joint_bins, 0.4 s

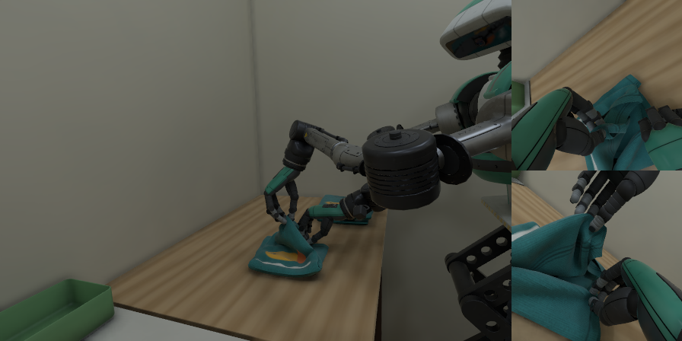R joints 79 18 -108 104 4 -84 106, 507 41 824, 42 0 -91, 91 0 42, 0, tips 16 44 122, 21 58 125, 4 57 124, -12 55 122, -28 58 110. L joints 76 39 -70 99 54 -87 61, 538 114 914, -24 -2 -97, -97 -8 24, 1, tips 15 -40 123, 21 -56 125, 4 -57 124, -13 -53 122, -28 -55 109. Torso joints 245. Base. Camera 287 871 1160, 40 -90 -15, -92 -40 -6

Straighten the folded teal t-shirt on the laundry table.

129 128 130 125 130 131 126 54 128 119 130 128 134 129 128 132 129 128 132 128 128 132 128 128 128 128 128 128 128 128 0 128 128 128 128 128 128 128 128 128 128 128 128 128 128 128 128 128 128 128
